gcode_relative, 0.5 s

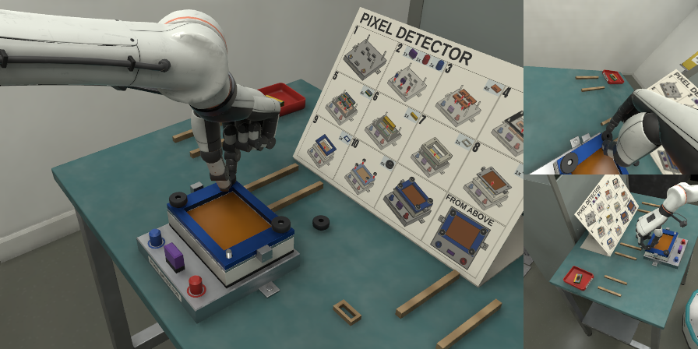R 577 -9 95, 0 1 -100, 94 35 0, 8, tips 17 46 175, 22 86 178, 9 64 89, -14 61 80, -31 60 72. Base. Camera 68 -517 611, 61 52 -59, 64 -77 -2

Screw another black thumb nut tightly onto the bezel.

G91 G1 X0.7 Y-0.7 Z-0.7 A0.0 B0.1 C-11.2 S0.0
M100 (thumb) 1.6 0.1 0.0
